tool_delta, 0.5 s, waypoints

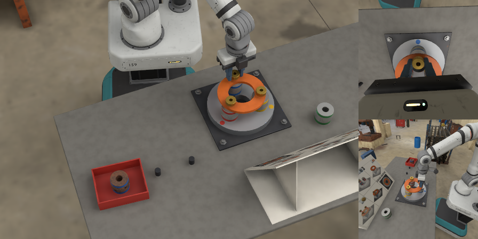R 140 1454 1157, 0 100 0, 91 0 41, 30. Camera 1559, -2 83 56, 100 2 0

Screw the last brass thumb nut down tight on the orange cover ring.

R501500500499500628470
